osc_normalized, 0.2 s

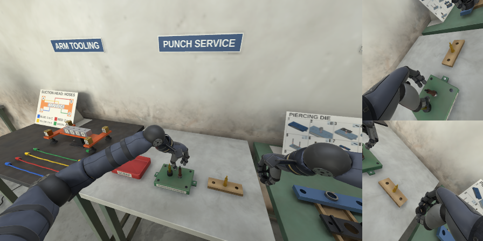R 488 -281 142, 0 1 -100, 100 7 0, 19, tips 15 31 124, 22 65 125, 4 64 125, -13 60 122, -27 62 109. L 572 37 104, -1 1 -100, -74 67 1, 30, tips 15 -24 124, 24 -70 126, 6 -69 125, -10 -40 66, -21 -39 60. Base. Camera 142 4 548, 89 5 -46, 6 -100 0

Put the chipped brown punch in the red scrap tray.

[-0.057, -0.194, -0.001, -0.007, 0.006, -0.108, 0.92, 0.000, 0.000, 0.000, 0.000, 0.000, 0.000, 0.000, 0.000, 0.000, 0.000, 0.000, 0.000, 0.000, 0.000, 0.000, 0.003, -0.001, -0.138, -0.005, -0.007, -0.004, 0.37, 0.000, 0.000, 0.000, 0.000, 0.000, 0.000, 0.000, 0.000, 0.000, 0.000, 0.000, 0.000, 0.000, 0.000, 0.000, 0.000, 0.000, 0.000]
